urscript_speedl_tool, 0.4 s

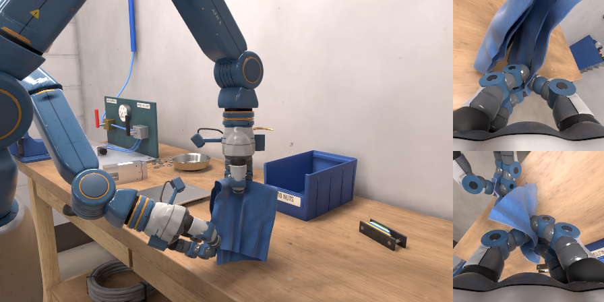R 22 229 685, 0 99 -12, 4 12 99, 0, tips 0 -7 111, 17 9 114, -17 9 114. L -31 307 613, 90 42 6, 35 -64 -69, 0, tips 0 9 112, 16 -8 115, -15 -8 114. Camera 385, 0 23 97, 100 0 0

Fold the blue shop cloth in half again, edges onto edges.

speedl(in_tool([0.000, 0.000, 0.000, 0.00, 0.00, 0.00]), a=5) # right
rq_move(255) # right
set_thumb([0.000, 0.000, 0.000]) # right
set_index([0.000, 0.000, 0.000]) # right
set_middle([0.000, 0.000, 0.000]) # right
speedl(in_tool([0.008, -0.008, -0.028, 0.00, 0.00, 0.00]), a=5) # left
rq_move(255) # left
set_thumb([0.000, 0.000, 0.000]) # left
set_index([0.000, 0.000, 0.000]) # left
set_middle([0.000, 0.000, 0.000]) # left
